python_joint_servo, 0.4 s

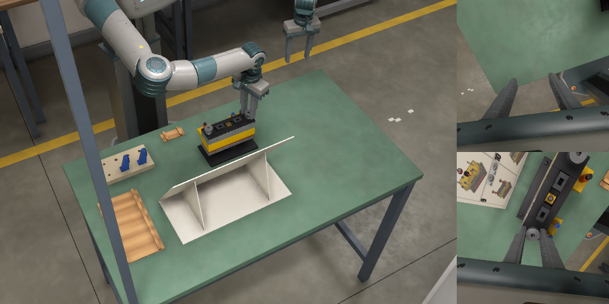R joints 77 9 -96 90 -104 83 166, 565 56 152, 0 0 -100, -99 -12 0, 29. L joints 94 65 -115 119 80 -70 -148, 490 374 187, 0 0 -100, -41 -91 0, 68. Torso joints 901. Base. Camera 1497 -879 1506, -48 43 -77, 65 76 2
right.servo_j([1.338, 0.152, -1.668, 1.573, -1.810, 1.442, 2.902])
right.gripper.move(0.029)
left.servo_j([1.632, 1.133, -2.000, 2.079, 1.405, -1.229, -2.591])
left.gripper.move(0.068)
torso.move(0.901)
base.move(0.000, 0.000, 0.000)

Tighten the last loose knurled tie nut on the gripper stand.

right.servo_j([1.336, 0.150, -1.666, 1.569, -1.801, 1.444, 2.893])
right.gripper.move(0.044)
left.servo_j([1.632, 1.132, -2.000, 2.078, 1.405, -1.229, -2.592])
